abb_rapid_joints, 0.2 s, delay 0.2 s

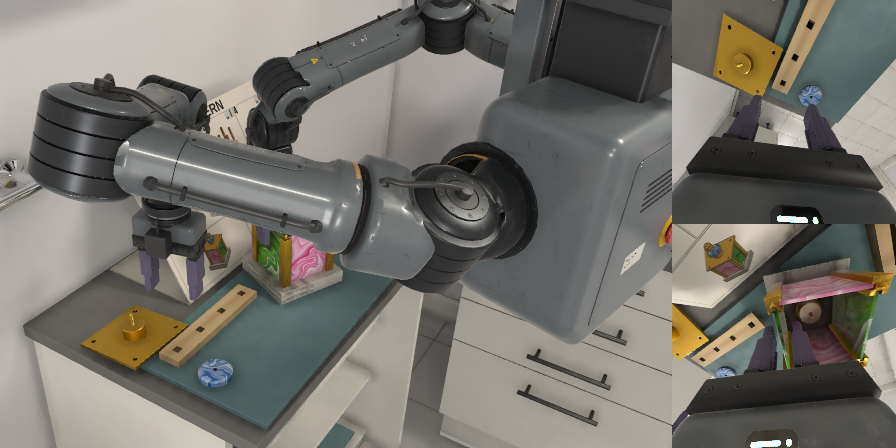R joints 104 -6 -118 73 -65 21 0, 506 56 119, 0 0 -100, -15 -99 0, 24. L joints 116 51 -124 112 -71 10 -92, 453 296 155, 0 0 -100, -86 -50 0, 60. Torso joints 605. Camera -307 769 824, 58 -62 -53, -71 -70 6
T_ROB_R: MoveAbsJ [103.6,-6.4,-118.2,73.4,-65.0,21.2,-0.3], vmax, fine, tool0;
T_ROB_R: g_MoveTo 24.1;
T_ROB_L: MoveAbsJ [115.7,50.6,-124.2,111.5,-71.2,10.0,-92.0], vmax, fine, tool0;
T_ROB_L: g_MoveTo 60.4;
Set_torso [605.3];

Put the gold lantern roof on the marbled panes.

T_ROB_R: MoveAbsJ [103.6,-6.4,-118.2,73.4,-64.9,21.2,-0.3], vmax, fine, tool0;
T_ROB_R: g_MoveTo 27.9;
